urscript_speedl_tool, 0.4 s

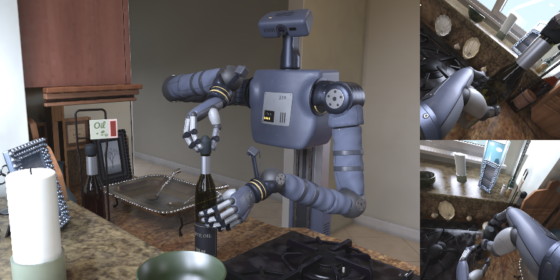R -10 197 999, 12 90 -43, -91 -7 -40, 21, tips 16 29 124, 21 65 125, 4 66 125, -12 59 122, -28 61 109. L -14 371 999, -94 34 2, 2 0 100, 49, tips 15 -14 124, 21 -78 125, 4 -79 125, -13 -79 121, -27 -75 109. Camera 519, 0 18 98, 100 0 0

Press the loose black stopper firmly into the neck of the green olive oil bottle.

speedl(in_tool([-0.009, -0.001, 0.020, 0.00, 0.00, 0.00]), a=5) # right
rq_move(239) # right
set_thumb([0.003, 0.021, -0.013]) # right
set_index([-0.001, -0.011, -0.007]) # right
set_middle([-0.002, -0.006, -0.003]) # right
set_ring([0.000, 0.000, 0.000]) # right
set_little([0.000, 0.000, 0.000]) # right
speedl(in_tool([0.000, 0.000, 0.000, 0.00, 0.00, 0.00]), a=5) # left
rq_move(164) # left
set_thumb([0.000, 0.000, 0.000]) # left
set_index([0.000, 0.000, 0.000]) # left
set_middle([0.000, 0.000, 0.000]) # left
set_ring([0.000, 0.000, 0.000]) # left
set_little([0.000, 0.000, 0.000]) # left
